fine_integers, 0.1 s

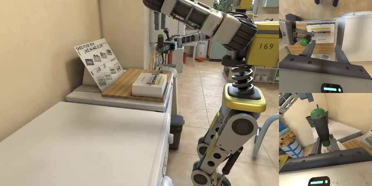R 405 -68 1094, 11 99 -6, 99 -11 0, 27. L 384 18 1217, 0 0 -100, 11 99 0, 65. Base. Camera 100 948 1277, 36 -85 -39, -92 -39 -1
40485,-6770,109412,-13376,-12016,-12583,2670,38394,1822,121652,-1761,-31336,-18,6455,0,0,0

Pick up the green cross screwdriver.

40470,-6819,109445,-13371,-12013,-12587,0,39235,-1324,121458,-1768,-31328,-25,5853,-13,2,-1
